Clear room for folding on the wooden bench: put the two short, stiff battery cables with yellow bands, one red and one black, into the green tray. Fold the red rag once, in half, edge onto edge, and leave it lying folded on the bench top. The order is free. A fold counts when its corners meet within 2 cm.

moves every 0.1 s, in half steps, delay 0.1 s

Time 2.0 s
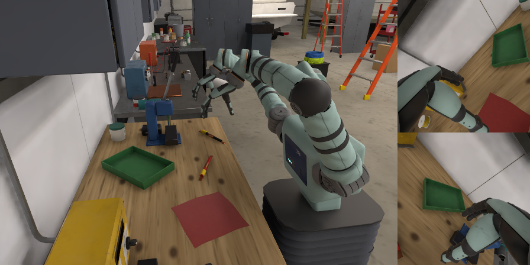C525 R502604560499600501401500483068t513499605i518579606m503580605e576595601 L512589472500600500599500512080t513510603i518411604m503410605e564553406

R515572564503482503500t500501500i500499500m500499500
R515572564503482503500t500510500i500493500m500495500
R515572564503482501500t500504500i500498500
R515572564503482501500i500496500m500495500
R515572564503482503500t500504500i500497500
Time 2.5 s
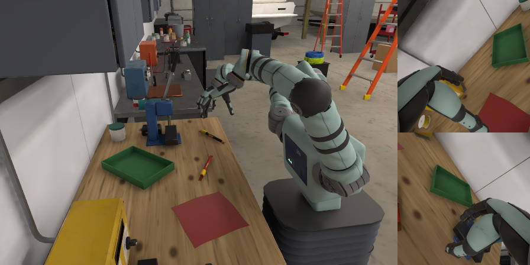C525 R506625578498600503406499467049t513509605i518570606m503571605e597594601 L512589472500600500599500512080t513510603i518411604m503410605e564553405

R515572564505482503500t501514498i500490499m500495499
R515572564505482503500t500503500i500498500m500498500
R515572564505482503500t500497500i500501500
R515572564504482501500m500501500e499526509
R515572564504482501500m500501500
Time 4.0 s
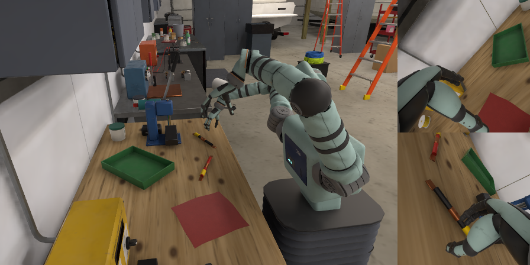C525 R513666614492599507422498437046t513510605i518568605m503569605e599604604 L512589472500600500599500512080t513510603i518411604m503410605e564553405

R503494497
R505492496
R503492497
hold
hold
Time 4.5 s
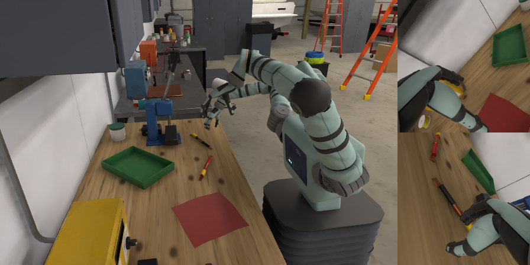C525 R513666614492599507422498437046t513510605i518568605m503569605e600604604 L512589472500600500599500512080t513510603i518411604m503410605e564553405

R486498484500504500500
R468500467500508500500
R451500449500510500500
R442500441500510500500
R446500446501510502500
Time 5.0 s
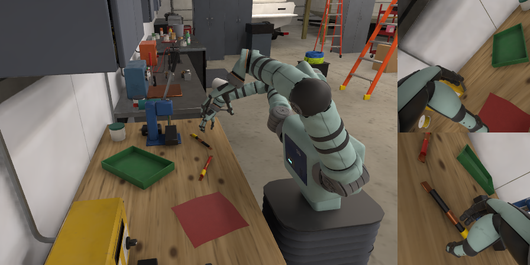C525 R504667606493599507419498442046t513510605i518568605m503569605e595603604 L512589472500600500599500512080t513510603i518411604m503410605e564553405

R461500458501508502500
R482496477
hold
hold
hold
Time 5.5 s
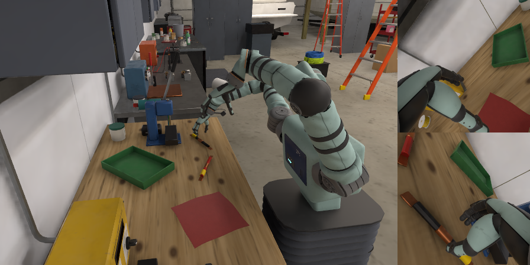C525 R497667599493599508416498446046t513510605i518568605m503569605e588601604 L512589472500600500599500512080t513510603i518411604m503410605e564553405

R500514500500502500500t500503500i500497500m500497500
R498532501t500506500i500495500m500492500
R498540501500502500500m500495500
R500542500t500505500i500495500m500495500
R502536499t500504500i500495500m500496500
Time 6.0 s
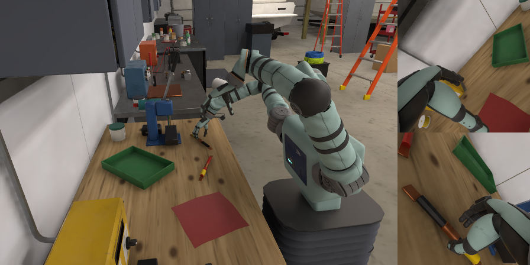C525 R496676599493599507415498447035t513515605i518563606m503563605e584602604 L512589472500600500599500512080t513510603i518411604m503410605e564553405

R502528499t500504500i500495500m500496500
R501514497501502502500t500502500i500498500m500499500
Rt501511498i500493498m500497499
R502506499500500500500t502518496i500489497m500495498
Ri500489497
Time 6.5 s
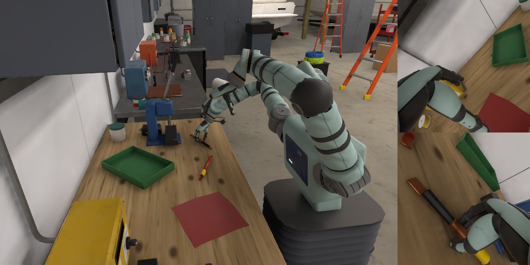C525 R497679599493599508415498448027t511518604i518557605m504559605e582602604 L513589472500600500599500512080t513510603i518411604m503410605e564553406

Rt502513497i500494499m500497499
R501500497t502513496i499493498m500495499
R501498497t502515495i499491497m500495499
Rt503516494i499490496m500495499
R501496497t503517494i500488496m500495499
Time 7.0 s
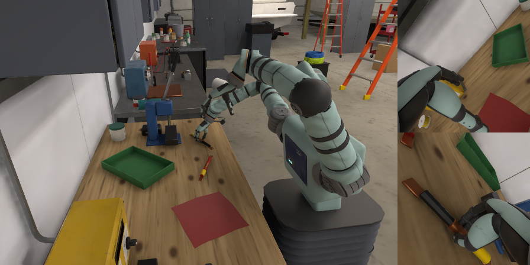C525 R496679599493599508415498448010t512529602i517551603m503552603e582602604 L512589472500600500599500512080t513510603i518411604m503410605e564553406

hold
Rm500495499
R502492499t502518493i499487496m500494499
R502488499
R503482497
R503474497t502516495
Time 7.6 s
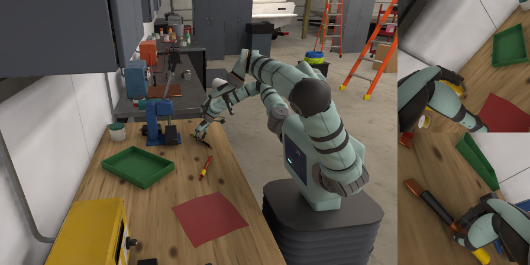C525 R496678600493599508415498448010t512529603i517551605m503552605e583602604 L512589473500600500599500512080t513510603i518411604m503410605e564553405

R503464497t502512496i500490496m501496498
R503458497t502514496i500489496m501495498
R501454497t502517494i500488496
R501454497t502519493i499487495m500494498
R502468499t503520491i499486494m500494497
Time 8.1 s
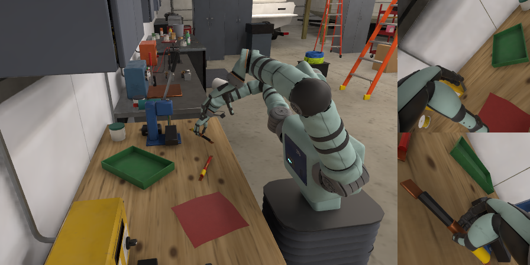C525 R496668599493599508415498448010t512529604i518550605m504552605e587601604 L512589472500600500599500512080t513510603i518411604m503410605e564553405

Rt503521491i499485494m500492497
hold
hold
R503472497
R502444493
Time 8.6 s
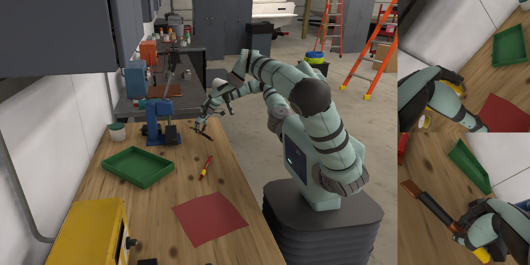C525 R496666600493599508415498448010t512529603i518550605m504551605e587601604 L512589473500600500599500512080t513510603i518411604m503410605e564553405

R497426473500498500500e504502501
R494422451
R490444425
R485470404499498498500
R482484396
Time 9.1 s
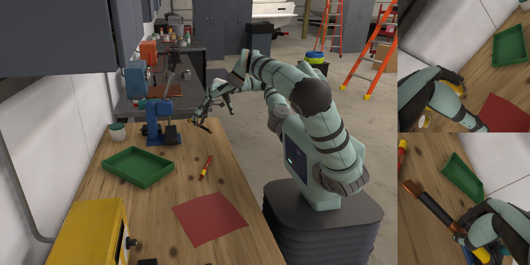C525 R494650587493599508415498447009t512529604i518550605m504551605e589600604 L512589472500600500599500512080t513510603i518411604m503410605e564553405

R479488395500498500500
R474492399
R465494402500498500500
R452496408
R438500417500498500500
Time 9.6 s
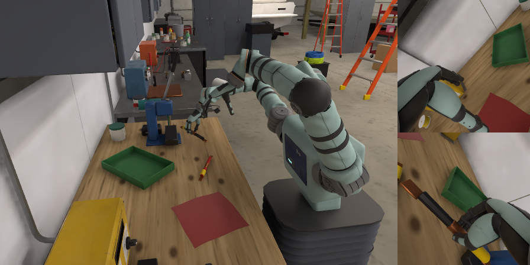C525 R485649560494599509416500445009t512529604i518550605m504551605e574599603 L512589472500600500599500512080t513510603i518411604m503410605e564553405

R426506430e402502467
R417508441499498503500e404502459
R413510453501498502500
R409514463
R403514469
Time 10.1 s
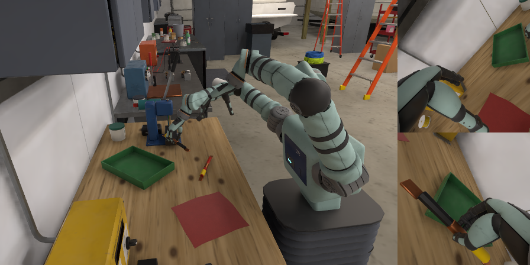C525 R463652544495600508417500444009t512529604i518550605m504551605e548600593 L512589472500600500599500512080t513510603i518411604m503410605e564553406

R403516474501498502500
R404518478
R404524479
R418544481
R438564485501500504500
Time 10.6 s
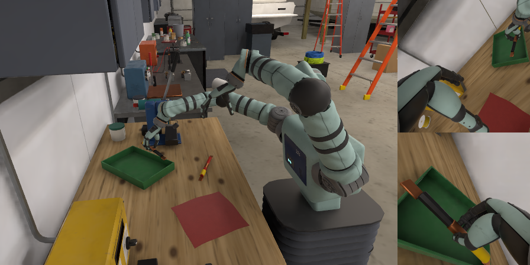C525 R436659537496600508418501443009t512529603i518550605m504551605e526609576 L512589472500600500599500512080t513510603i518411604m503410605e564553406

R464570493e468546454
R487566500
R499550503
R503532501
R504514499t503521492m500491496
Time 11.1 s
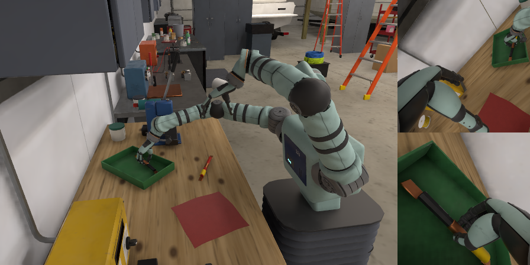C525 R429676535494599508418500443009t512529604i518550605m504551605e519620566 L512589473500600500599500512080t513510603i518411604m503410605e564553406

hold
hold
hold
hold
hold
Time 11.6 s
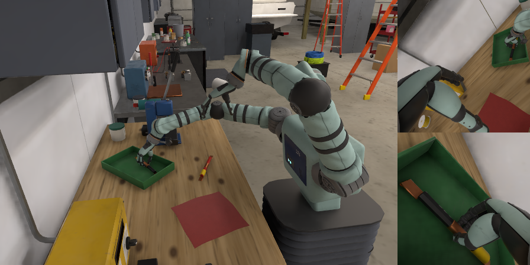C525 R429678535494599508418500443010t512528604i518549605m503551605e519621566 L512589472500600500599500512080t513510603i518411604m503410605e564553406

R504494501
hold
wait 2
Rt502511496i499492497m500496498
Rt499500500i500499500m500499500
R504494499t500499500i500501500m500501500
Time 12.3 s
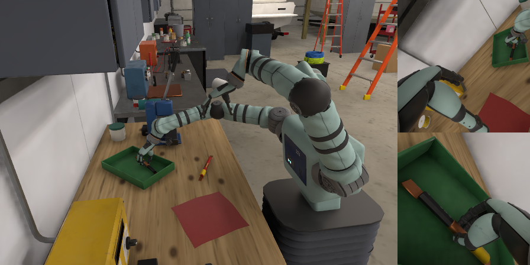C525 R429677536494599508418500443011t512527604i518550605m503551605e519621566 L512589472500600500599500512080t513510603i518411604m503410605e564553406

R504488499t500499500i500502500m500502500
R506466498500506500500t500499500i500502500m500503500
R509440497500516500500t500498500i500503500m500503500
R530422496500528500500t500492500i500509500m500509500
R559420493501536502500t501487500i500514500m500513500
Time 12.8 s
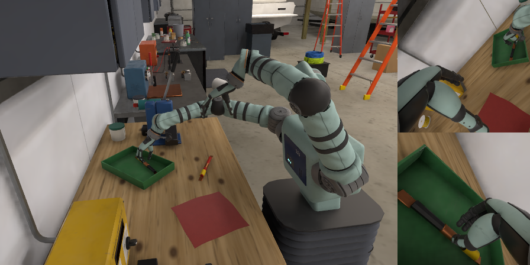C525 R431667535495599509412500453019t512524604i518554605m503556605e522612569 L512589472500600500599500512080t513510603i518411604m503410605e564553406

R587446494500536500500t501486500i500514500m500513500e545424546
R605476492500534500500e551442546
R613492491500532500500e551460544
R613498491499530498500e543470534
R613502491499530496500
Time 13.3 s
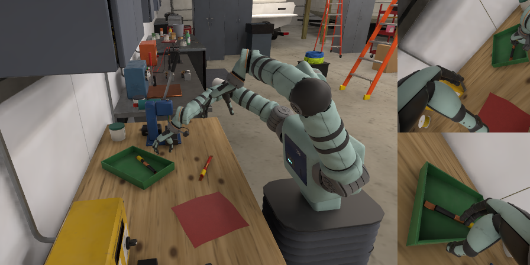C525 R458660534496599510402498483045t513510604i518568605m503568605e536597582 L512589472500600500599500512080t513510603i518411604m503410605e564553406

R613500491499532498500
R615502491501532497500
R615504491501530497500
R613512490501530497500
R607520491501530497500
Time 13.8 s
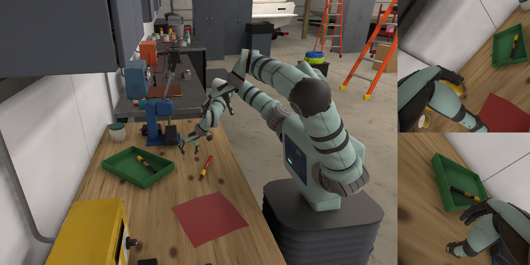C525 R489662531498599510401497512046t513510604i518568605m503568605e544594588 L512589472500600500599500512080t513510603i518411604m503410605e564553406

R589522493501524497500e492492488
R566522495501518497500e487490485
R537512496501512497500e487496487
R514502497
hold
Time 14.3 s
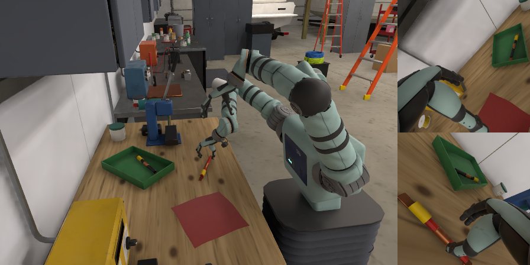C525 R503666530500599510404497527046t513510604i518568605m503569605e543593586 L512589472500600500599500512080t513510603i518411604m503410605e564553406

hold
hold
hold
R503498497
hold
R501498497
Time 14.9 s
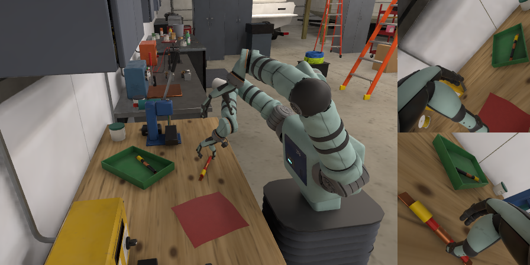C525 R503667530501599511404498527046t513510604i518568605m503569605e542593586 L512589472500600500599500512080t513510603i518411604m503410605e564553406

hold
hold
hold
R504514499t500506500i500495500m500495500
R504530501m500490500
R503540501500502500500i500495500m500495500
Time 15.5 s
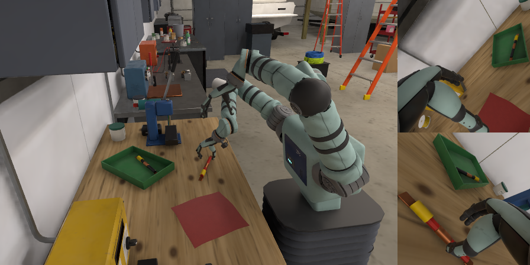C525 R503668530501599511404498527045t513510604i518567605m503568605e541593585 L512589472500600500599500512080t513510603i518411604m503410605e564553406

R503544501t500504500i500496500m500495500
R503538501t500504500i500496500m500497500
R502528499i500496500
R504514499t500499500i500500501m501500500
Rt501506499i500497499m500498499
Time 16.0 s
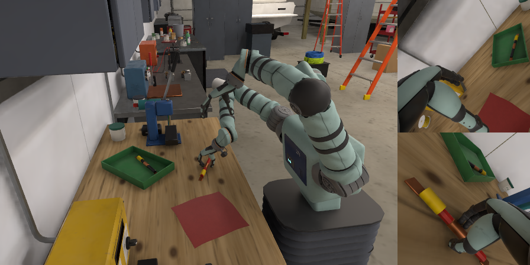C525 R503679531501599511404498527030t512517604i518560605m503559605e537599584 L512589472500600500599500512080t513510603i518411604m503410605e564553406

Rt502513497i500492498m500496499
Rt502518496i499487497m500493499
Rt502520494i499488497m500494498
Rt502516495i499489497m500493498
R504498499t502515495i500489497m500494498
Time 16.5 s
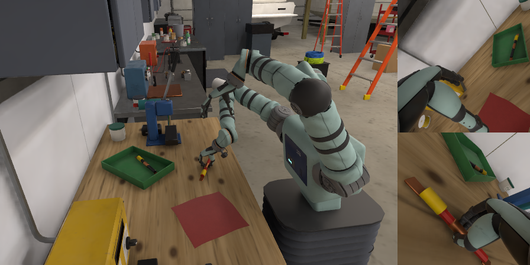C525 R503679531501599510404498527011t513529602i517552603m504554604e537599584 L512589472500600500599500512080t513510603i518411604m503410605e564553406

hold
Rt502516494i500488496m500494498
R502498499i499487496m500493499
Rt502517493m500493498
R504494499
R504490499
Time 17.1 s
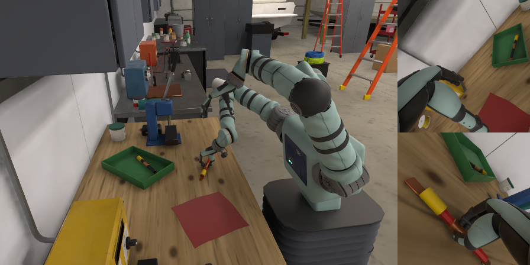C525 R503679531501599510404498527010t513530603i517551604m503552605e537599584 L512589472500600500599500512080t513510603i518411604m503410605e564553406

R502482499t501515494i500489496m501494498
R502476499t501511496i501491497m501496498
R504466499m501496499
R503458497t501513496i500490497
R501452497t501515494i499489496m500494498
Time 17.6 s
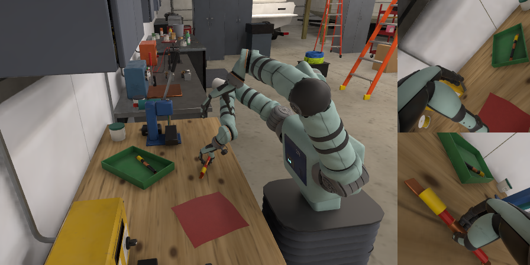C525 R503675531501599510404498527010t513529603i518551604m504552605e539597585 L512589472500600500599500512080t513510603i518411604m503410605e564553406

R501454497t502518493i499488495m500493497
R502470499t502519492i500487495
Rt502520492i500486495m500492497
hold
hold
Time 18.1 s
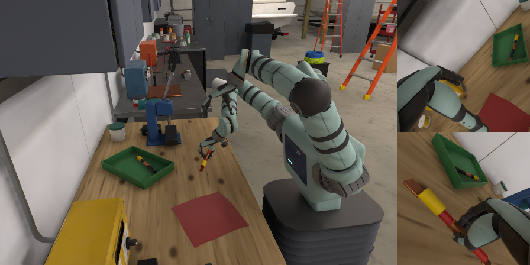C525 R503667531501599510404498527010t513529603i518551605m504552605e543593587 L512589472500600500599500512080t513510603i518411604m503410605e564553406

R492474496500490500500
R477454495500478500500
R447456494500472500500e515494508
R418468494500470500500e497498497
R400480491500468500500e481504487
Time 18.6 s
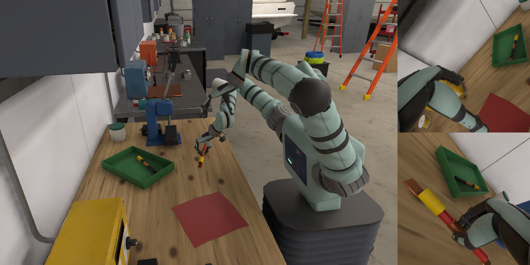C525 R497660530500599511401499514010t513529603i518551605m504552605e546592589 L512589472500600500599500512080t513510603i518411604m503410605e564553406

R395492489500468500500
R395498489501470502500
R396498491499470503500
R396496491499470503500
R396496491499470503500
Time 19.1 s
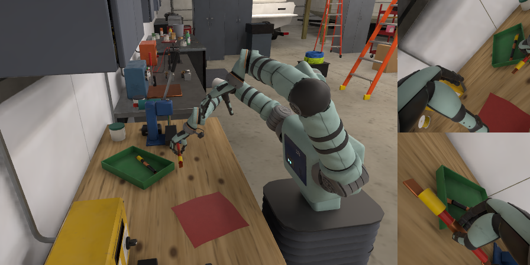C525 R468658528499599511401500485009t513529603i518551605m504552605e538595583 L512589472500600500599500512080t513510603i518411604m503410605e564553406

R398498490499470503500
R396498491501468502500
R394498491501468502500
R396504491501470502500
R408526491501472502500
